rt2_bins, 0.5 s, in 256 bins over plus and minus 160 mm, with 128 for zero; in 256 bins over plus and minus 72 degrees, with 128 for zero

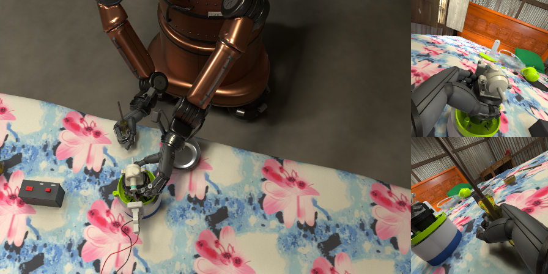R 651 -86 41, 89 45 -13, 45 -89 0, 0, tips 5 44 98, 18 34 55, 4 33 55, -8 29 52. L 772 -6 137, 56 -75 -35, -81 -59 -1, 56, tips 13 -3 106, 18 -71 105, 3 -72 105, -10 -76 102. Camera 1172 264 1273, -44 -11 -89, -25 97 1

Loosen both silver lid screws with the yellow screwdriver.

0 115 133 158 139 140 146 255 135 121 130 125 128 127 130 127 126 127 127 126 128 128 128 128 128 128 126 126 128 128 128 128 128 128 128 128 127 127 128
